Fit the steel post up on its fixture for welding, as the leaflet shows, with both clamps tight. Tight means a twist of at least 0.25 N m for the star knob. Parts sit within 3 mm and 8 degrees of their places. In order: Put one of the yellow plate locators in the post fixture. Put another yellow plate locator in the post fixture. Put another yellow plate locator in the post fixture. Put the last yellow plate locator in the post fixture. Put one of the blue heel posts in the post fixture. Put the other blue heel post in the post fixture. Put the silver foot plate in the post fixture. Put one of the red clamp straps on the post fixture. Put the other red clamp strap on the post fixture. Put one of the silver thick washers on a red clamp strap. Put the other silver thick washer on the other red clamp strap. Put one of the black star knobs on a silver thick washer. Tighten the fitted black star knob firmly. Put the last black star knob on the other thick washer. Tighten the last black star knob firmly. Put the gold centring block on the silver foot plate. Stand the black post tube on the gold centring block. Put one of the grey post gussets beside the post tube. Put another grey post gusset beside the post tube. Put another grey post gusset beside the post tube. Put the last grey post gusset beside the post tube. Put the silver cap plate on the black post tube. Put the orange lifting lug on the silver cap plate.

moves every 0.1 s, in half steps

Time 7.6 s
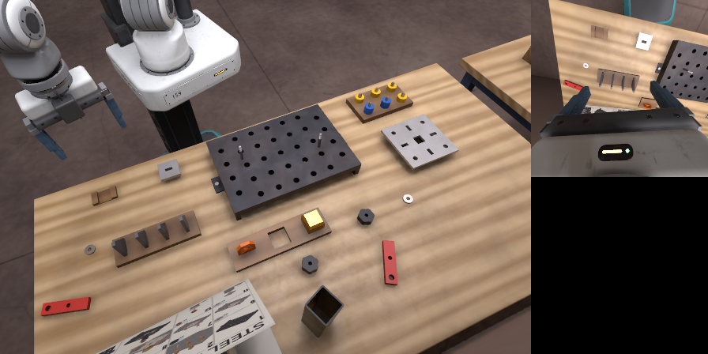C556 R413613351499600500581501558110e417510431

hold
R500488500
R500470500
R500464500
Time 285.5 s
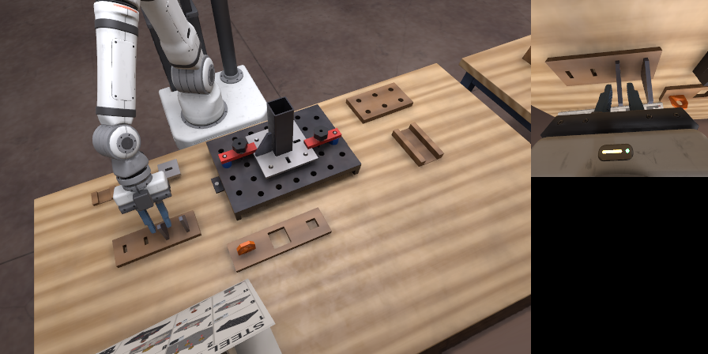C556 R431672330515591461594499534027e432561425

R500512500
R500504500
hold
R500500500502500501474
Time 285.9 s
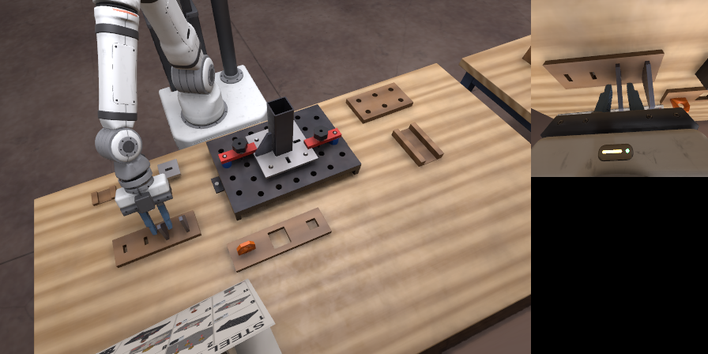C556 R431674330515591461594499534027e432561424

hold
R500500500500500500500
hold
hold
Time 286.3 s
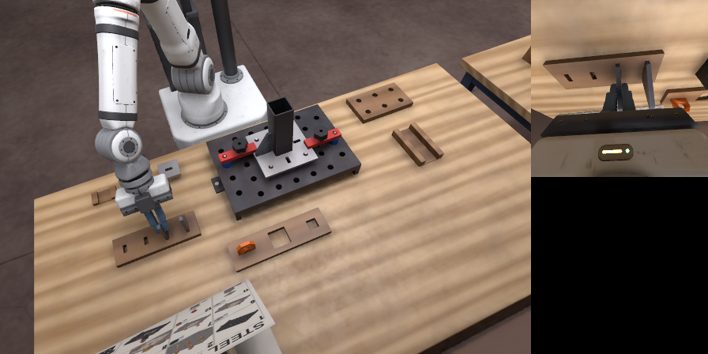C556 R431674330515591461594499534008e432561423

hold
hold
hold
R500472500500494500500
R502442501500484500500
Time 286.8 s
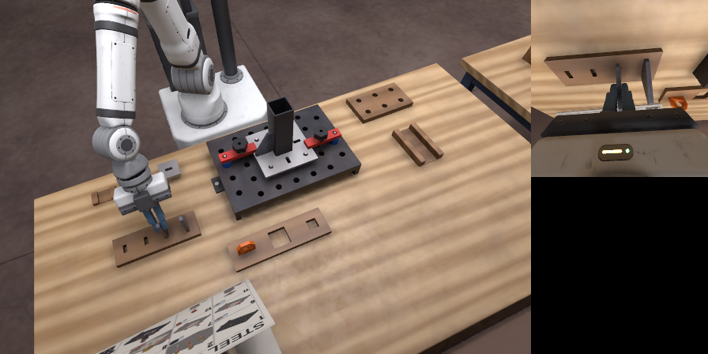C556 R431670330516591462593499538008e432561425

R508416503500462500500
R518402506500438500500
R529404511500426500500
R539414519500422500500
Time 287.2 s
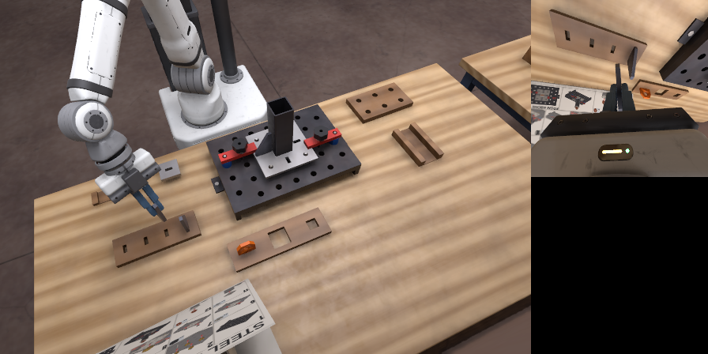C556 R435651333531591473567499574008e433559431

R546428522501422498500
R552438524500422497500
R557450524500422497500
R561458525500422500500
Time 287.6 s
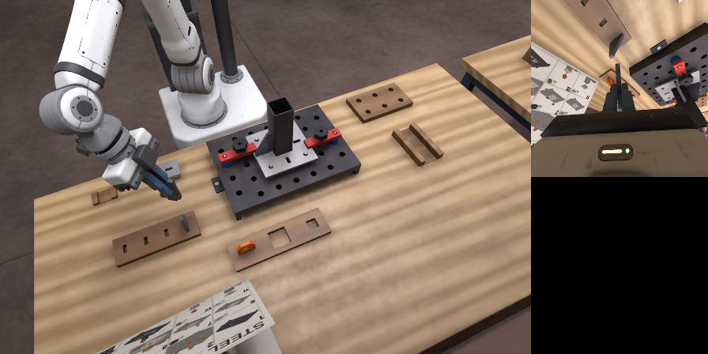C556 R446638338541591494516499599008e433560429

R563466526500422500500
R561468528501422498500
R557470527501424498500
R555472526500424500500
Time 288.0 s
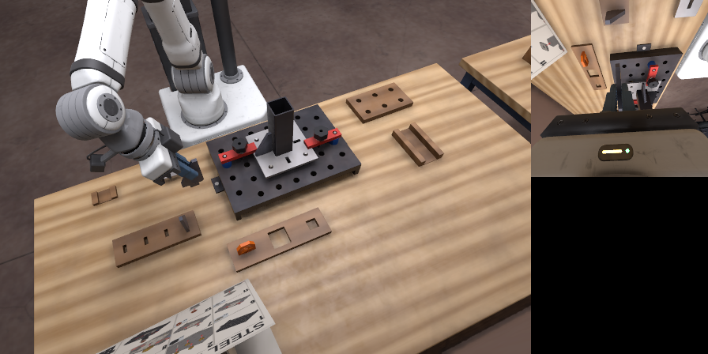C556 R457631343537591518459499591008e436561424

R558470526500424500500
R558466523501424498500
R556466522501424498500
R555468523501426498500
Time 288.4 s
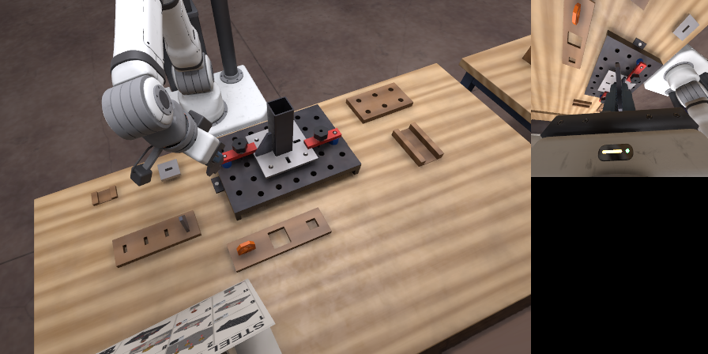C556 R469625348522591535416499554008e442563418

R558468526501426498500
R561468528500426500500
R565464530500424500500
R568462533501426498500
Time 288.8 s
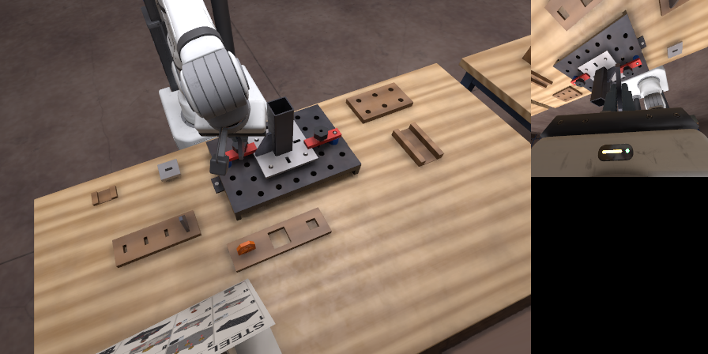C556 R483617353499591542400499501008e450565415

R575464543501430498500
R582472558500440500500
R580488577500464500500
R572510584
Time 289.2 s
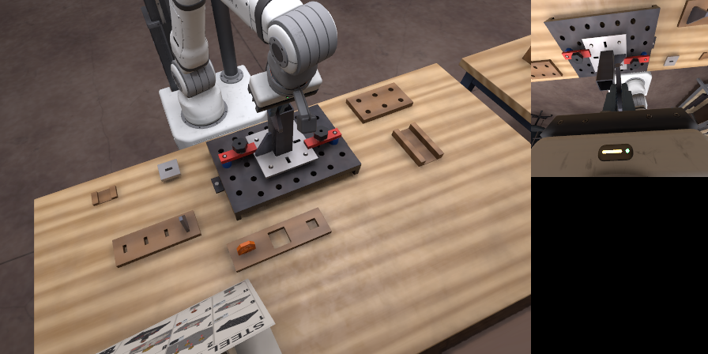C556 R500613366484591539406499465008e459565420

R550552564
R530594537501502498500
R514618515
R504620505
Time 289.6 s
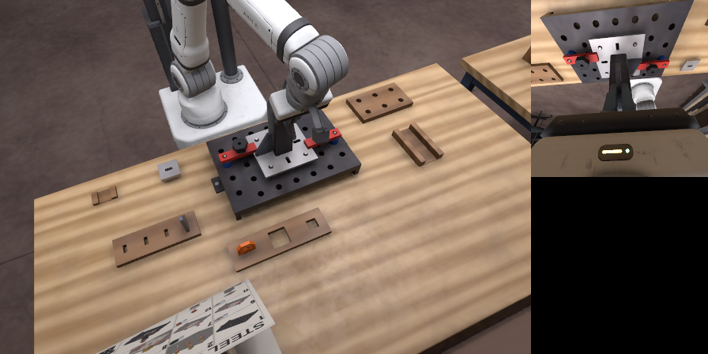C556 R506634373485591539406499465008e460564423

R499612502
R498598499
R500568500
R501538498
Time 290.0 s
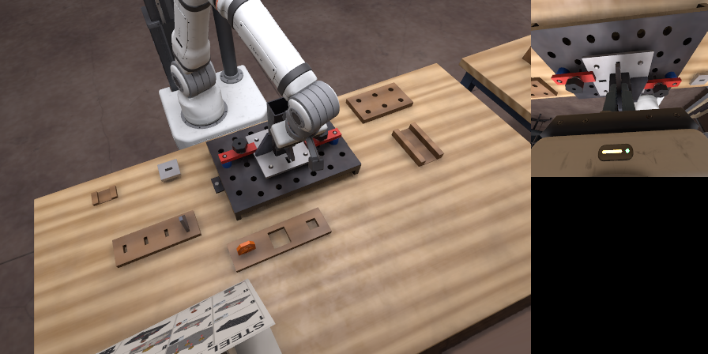C556 R506652373485591539406500466008e463566420

R501520498
R500512500
hold
R499500502
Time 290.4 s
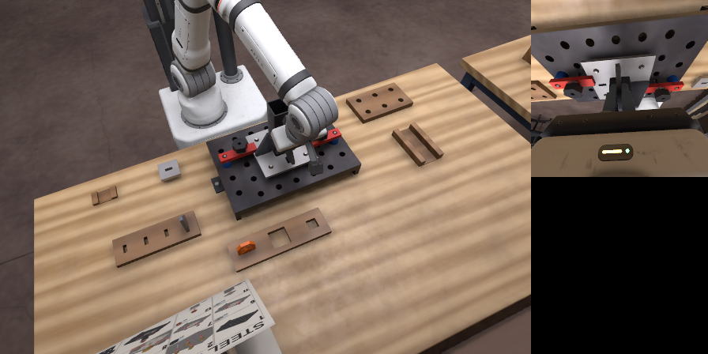C556 R506655373485591539406500466008e463566419

R498500499
hold
R500500500
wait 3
R499498502
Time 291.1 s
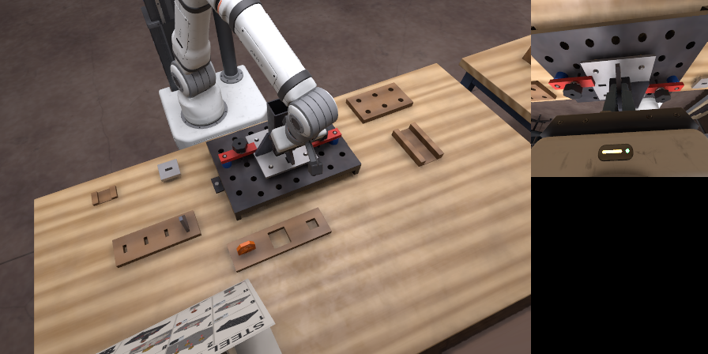C556 R506655373485591539406500466008e463566419

R498500506500498500500
R497502510
R496502512
R497504508
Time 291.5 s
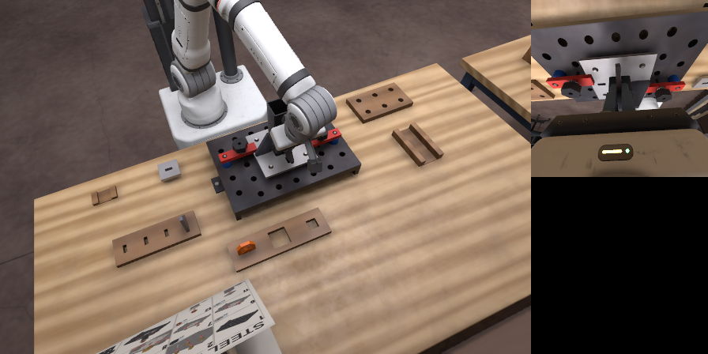C556 R505655375485591539406500465008e463566420

R498506503
R499510502
R500510500
R500508500
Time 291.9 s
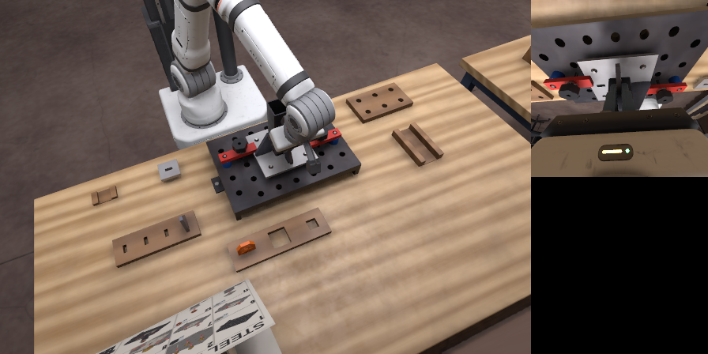C556 R505657375485591539406500465008e463566420

R500508500
R499508502
R499508502
R499508502
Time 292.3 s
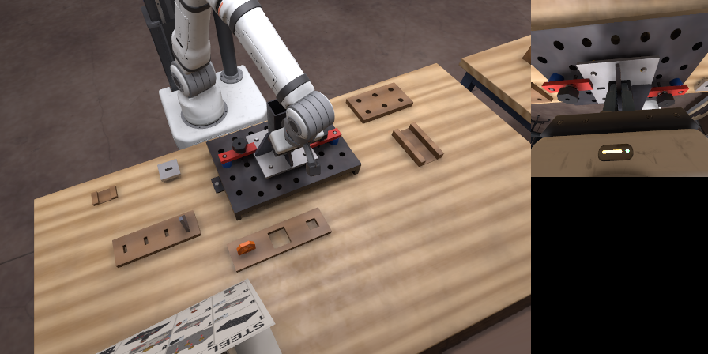C556 R505659375485591538406500465008e463566420

R499510502
R500508503
hold
R500510503
hold
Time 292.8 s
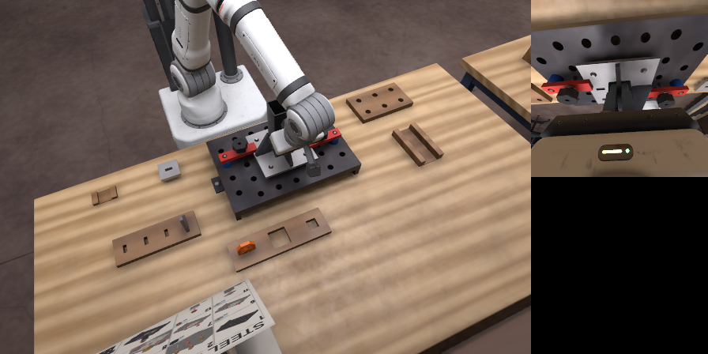C556 R505660375485591539406499465008e464567419

hold
R500500500
hold
hold
hold
R500498500
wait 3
R500500500500500500514
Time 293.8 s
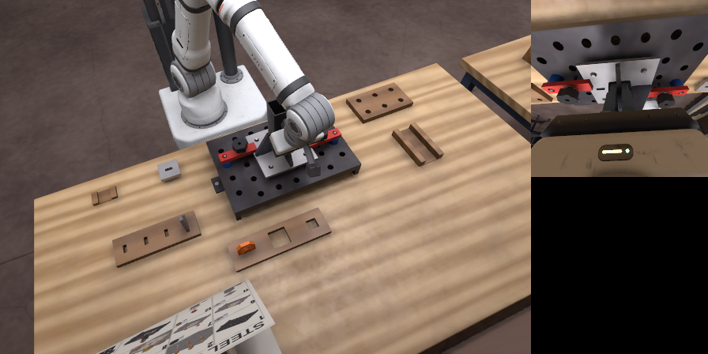C556 R505660375485591539406500465008e464567419

R500500500500500500512
hold
hold
R500494500
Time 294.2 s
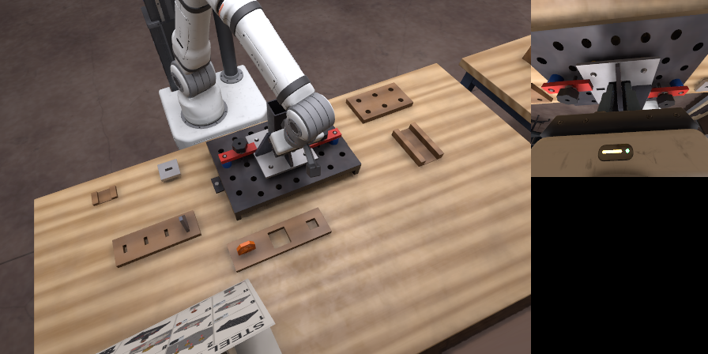C556 R505660375485591539406500465020e464567419

R499476502
R500448503500500500507
R500412500
R500386497
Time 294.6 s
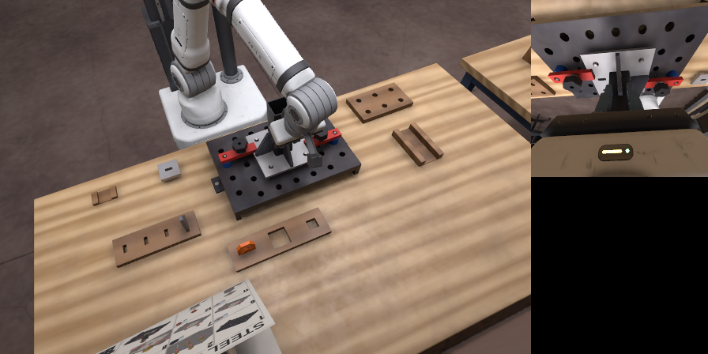C556 R505649375485591539406500465027e461565422

R494372495
R480376493
R448398479
R420428463500504500500
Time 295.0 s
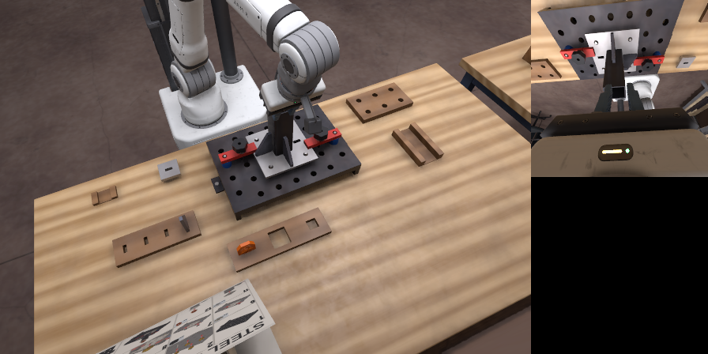C556 R500623373485591538406500465027e456562426

R411464456500526500500
R416492455502548501500
R425510460502564501500
R436516465500574503500
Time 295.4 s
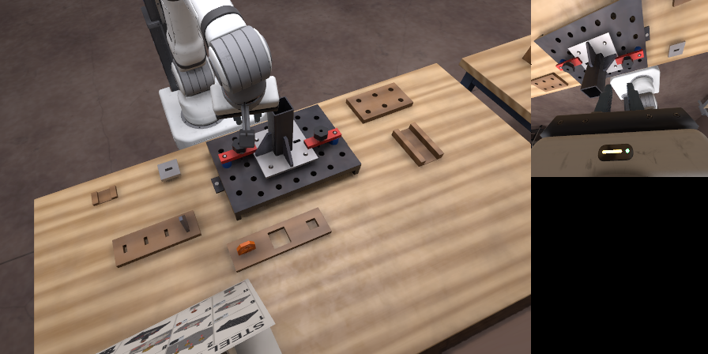C556 R482620364498591542400500496027e449561425

R447518471499578502500
R455520469500580500500
R460522470500580500500
R461524469499578502500
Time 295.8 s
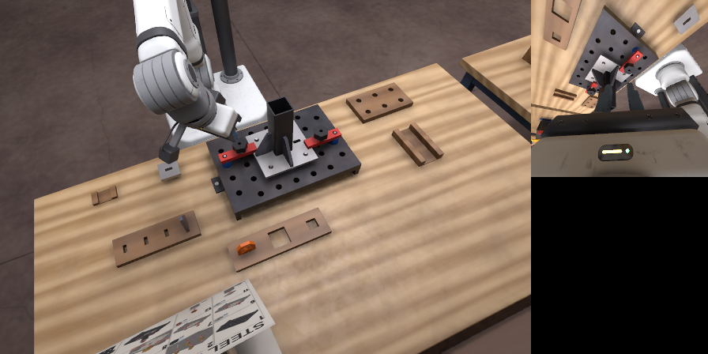C556 R472624359522591536415500553027e442560427

R463528470499578502500
R463530470500578500500
R464530471500576500500
R465528469499576502500
